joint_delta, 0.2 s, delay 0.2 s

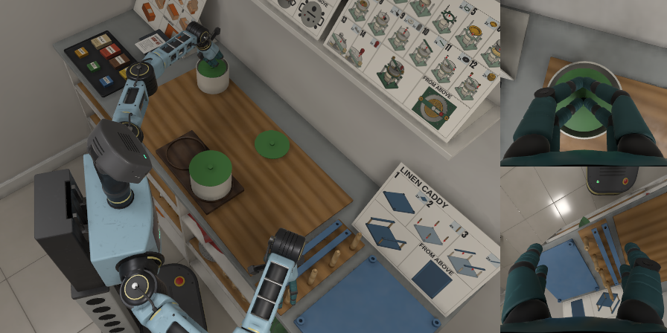R joints 103 62 -81 112 -77 106 143, 420 -248 275, 0 0 -100, 0 100 0, 112, tips 19 -66 131, 19 66 131, -19 66 131, -19 -66 131. L joints 64 78 -62 42 -97 64 -88, 448 762 127, 32 26 -91, 63 -78 0, 0, tips 19 4 129, 19 -6 130, -19 -8 131, -19 8 131. Torso joints 679. Base. Camera 189 -650 1492, 17 53 -83, 97 -25 4

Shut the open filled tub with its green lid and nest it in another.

R500500500500500500500500r500500500 L495492499492502493499500t500481488i500531477m500534475r500466475 B500500500
